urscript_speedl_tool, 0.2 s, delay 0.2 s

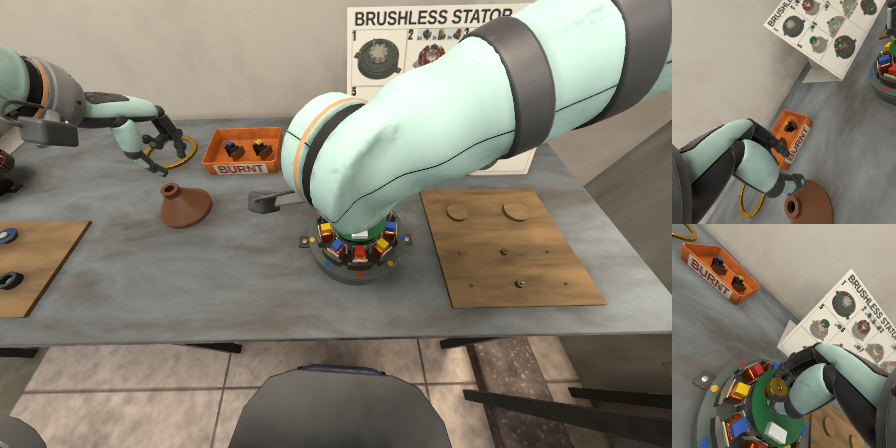R 8 283 211, -1 100 -1, 14 1 99, 18, tips 12 23 104, 21 54 105, 5 54 105. L -252 229 265, 0 100 0, -32 0 -95, 16, tips 13 -19 104, 13 -59 105, 6 -36 62. Base. Head 3 41. Camera 1231, -1 84 54, 100 1 0

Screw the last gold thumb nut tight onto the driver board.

speedl(in_tool([-0.005, 0.002, 0.004, -0.01, -0.01, 1.92]), a=5) # right
rq_move(244) # right
set_thumb([0.000, 0.000, 0.000]) # right
set_index([0.000, 0.000, 0.000]) # right
set_middle([0.000, 0.000, 0.000]) # right
speedl(in_tool([0.000, 0.000, 0.000, 0.00, 0.00, 0.00]), a=5) # left
rq_move(204) # left
set_thumb([0.000, 0.000, 0.000]) # left
set_index([0.000, 0.000, 0.000]) # left
set_middle([0.000, 0.000, 0.000]) # left
set_base([0.000, 0.000, 0.00])
set_head([0.00, 0.00])
